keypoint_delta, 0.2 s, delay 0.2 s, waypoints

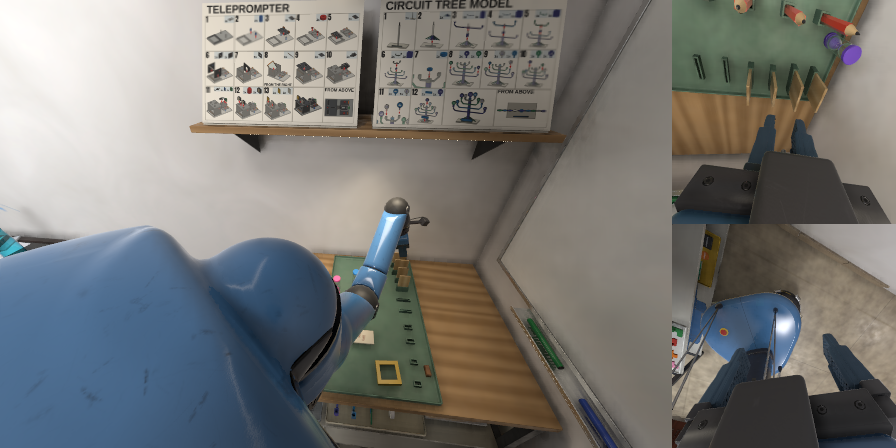R 278 763 -176, 0 100 0, 50 0 -87, 94. L 260 586 655, 28 95 15, 9 -18 98, 23. Base. Head 60 35. Camera 1550, 0 57 82, 100 0 0

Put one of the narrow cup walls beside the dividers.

R501500500 L513533510481513468481502476
